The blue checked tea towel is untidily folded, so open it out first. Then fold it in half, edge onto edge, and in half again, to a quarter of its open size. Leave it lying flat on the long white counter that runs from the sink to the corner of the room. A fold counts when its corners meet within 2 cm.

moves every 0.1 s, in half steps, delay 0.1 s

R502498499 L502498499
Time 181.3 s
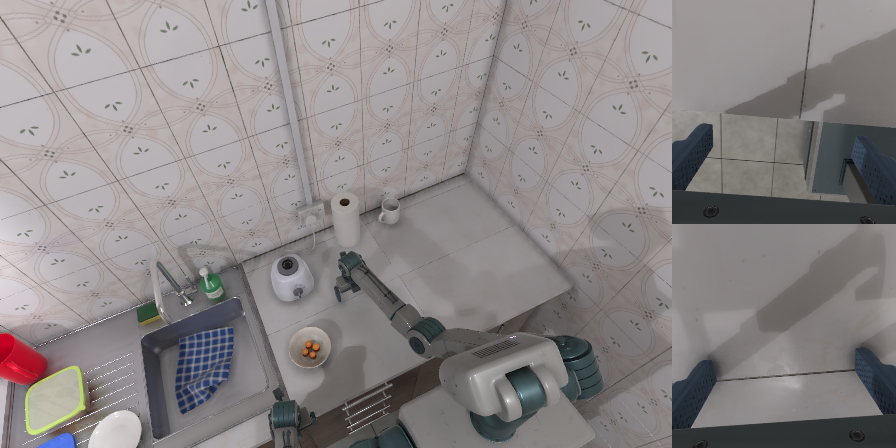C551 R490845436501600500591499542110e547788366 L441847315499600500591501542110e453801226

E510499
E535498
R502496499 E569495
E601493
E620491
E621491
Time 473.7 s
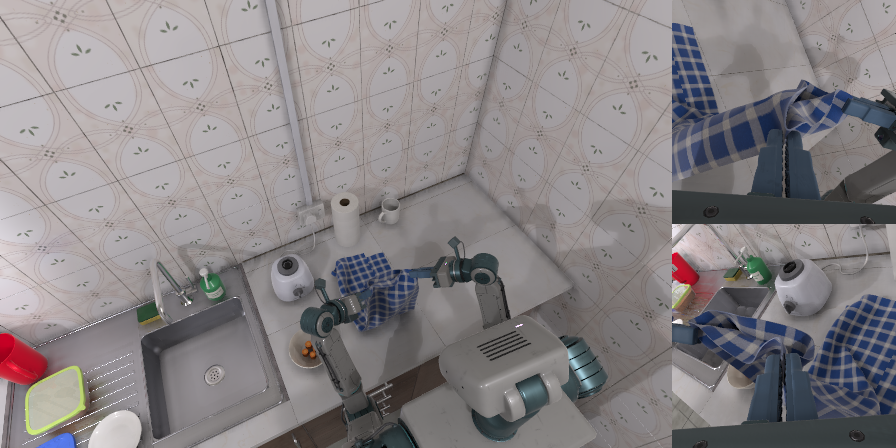C551 R537763405415547526546541579003e613816357 L504764391563547562568429484003e496813315

hold
hold
hold
R501496496
hold
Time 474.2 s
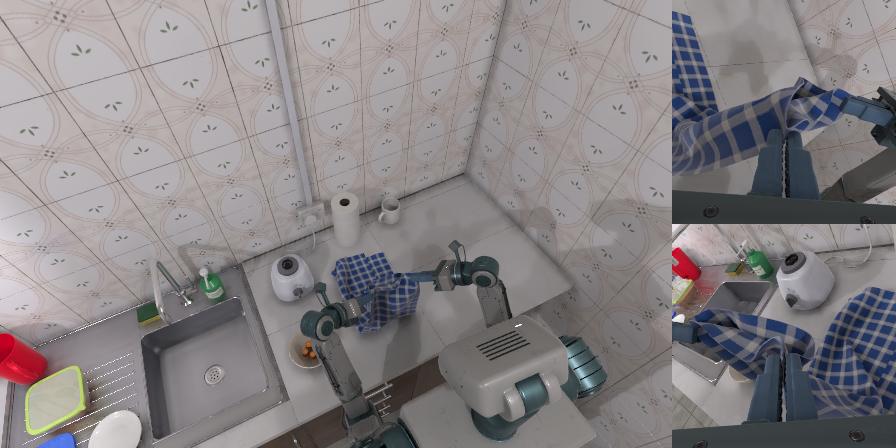C551 R537764405415547525546541579003e614817356 L505765390564547561568428484003e496814314

hold
L499498497
L498500499
hold
hold
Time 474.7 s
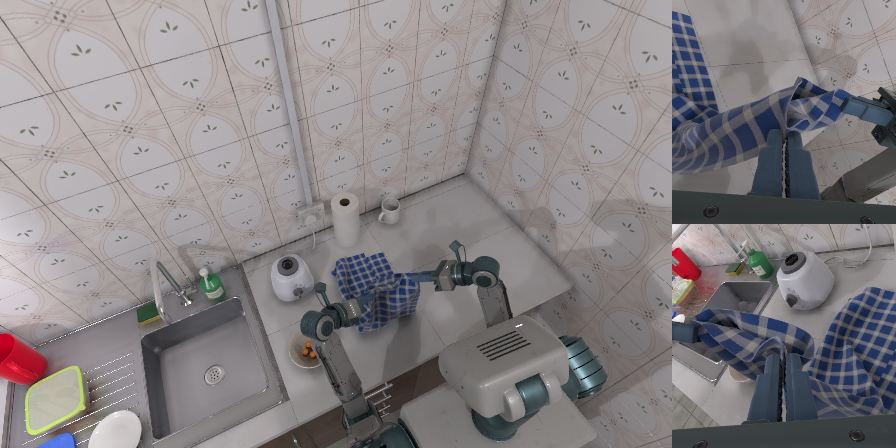C551 R537764404415547525546541579003e614817356 L505765390564547561568428484003e496814314

hold
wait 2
E500512
E500537
E500565
E500582
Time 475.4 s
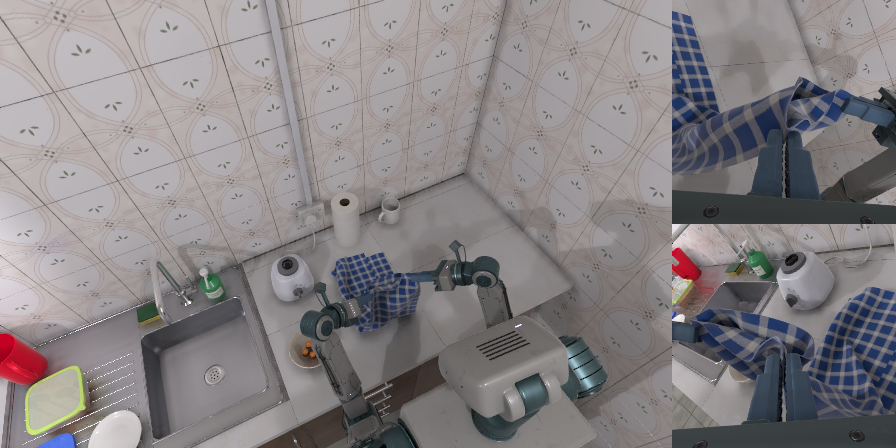C551 R537764404415547525546541579003e614817356 L504765390564547561568428484003e496814314

E500576
E500552
hold
hold
hold
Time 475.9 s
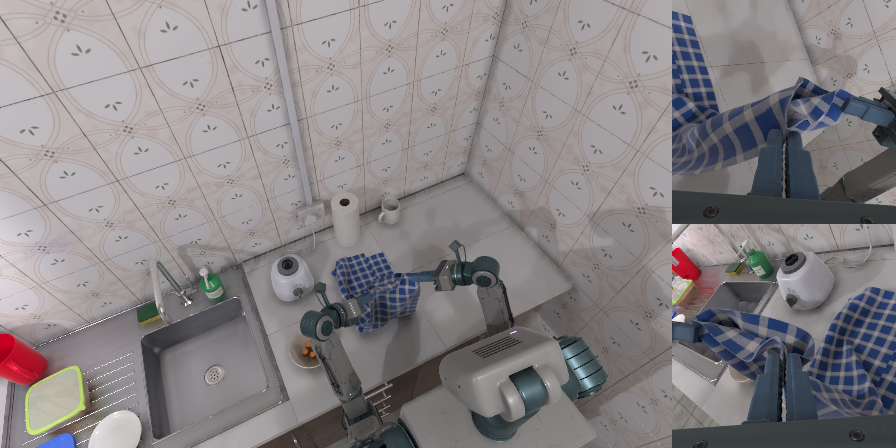C551 R537764404415547525546541579003e614817356 L504765390564547561568428484003e496814314

hold
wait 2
R501506490497498501500 L503506491499500497500
R507516481495496502500 L506516483498502495500
R511530468490492505500 L510530470496502492500
R517540457487490506500 L516540459495504490500
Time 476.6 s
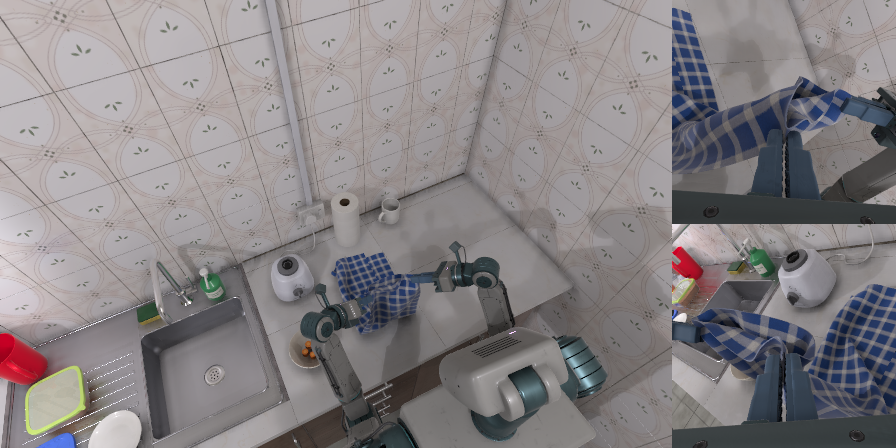C551 R538766403414546523544543579003e617817354 L505768389565546560566427484003e496815311

R519546452485488507500 L520544454494504487500
R520548448483488507500 L521546450494504487500
R521550446483488507500 L521548450494504487500
R522550448483486507500 L521550452494504487500
R520552448485486507500 L521550452494506487500
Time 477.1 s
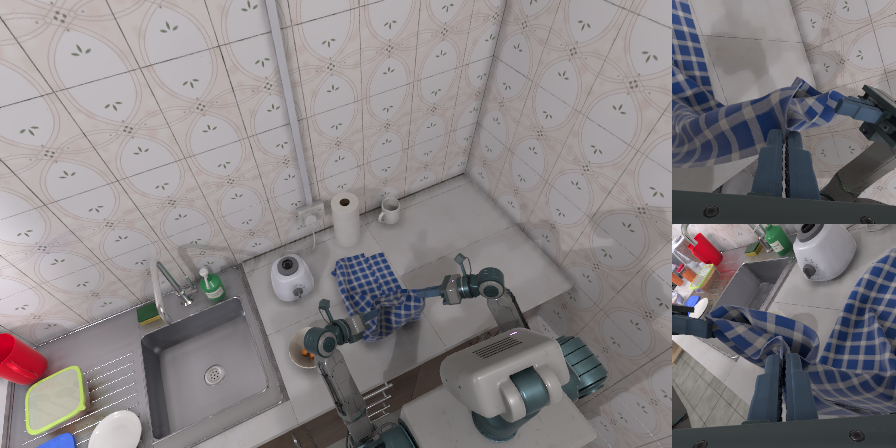C551 R542777392411544509535554576003e634818343 L510778379571543556559420486003e499820296

R520552448484486509500 L521550452492506487500
R518550447484488509500 L521550450492506487500
R518548447483488507500 L520550450492504487500
R518548447483488507500 L520550448494504487500
R520548450483486507500 L520548448494504487500
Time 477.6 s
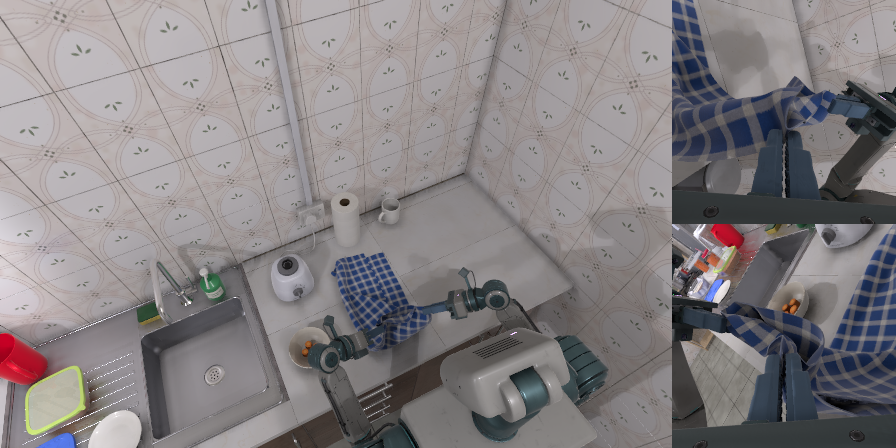C551 R546786384409540498527563573003e648815331 L513787371576539552552415488003e503823281

R517542457485488506500 L518542455496504488500
R514532467490490505500 L514534465495504490500
R507520479 L510520478
L504510489
R500504494
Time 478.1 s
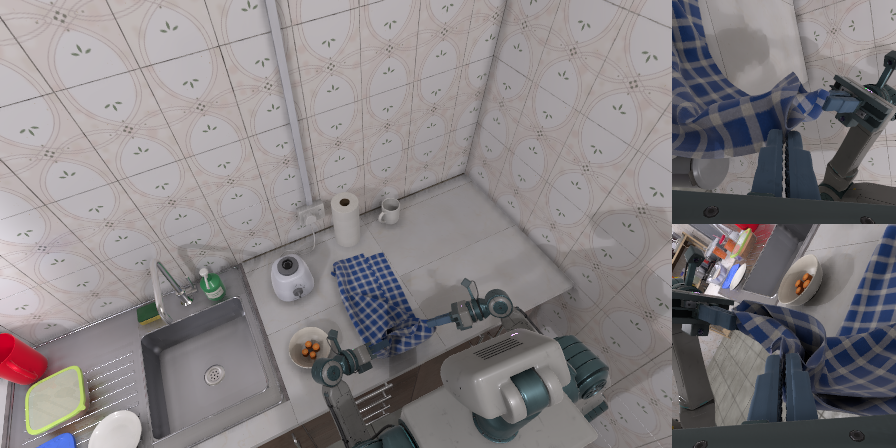C551 R548793378408537490520569570003e654813324 L516793365579536549546412489003e505824270

hold
hold
hold
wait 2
R497508503499502497500 L497508503499498502500
R494520513496504492500 L494522511499498504500
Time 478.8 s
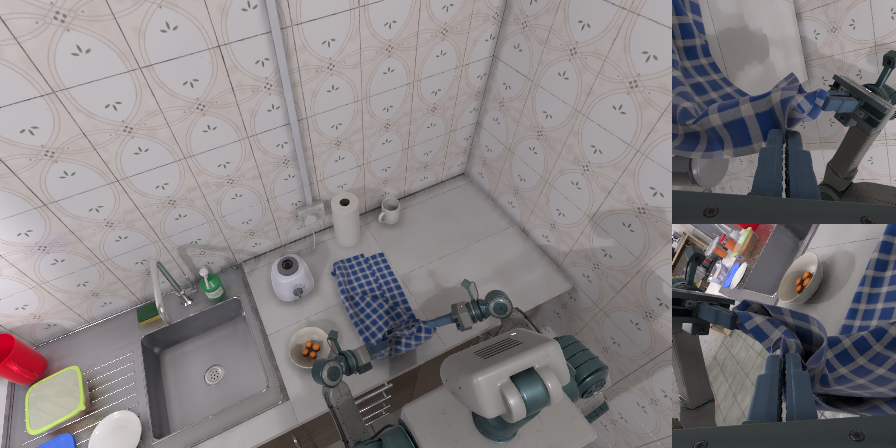C551 R548793378408537490521569570003e654813324 L516794365579536549547412489003e505824270

R488538523496508486500 L488538521495496507500
R484552535496510482500 L483552530492496510500
R480562540495512477500 L481560538492496512500
R481566542496514475500 L480566540492496512500
R481568542496514475500 L478566539492496512500
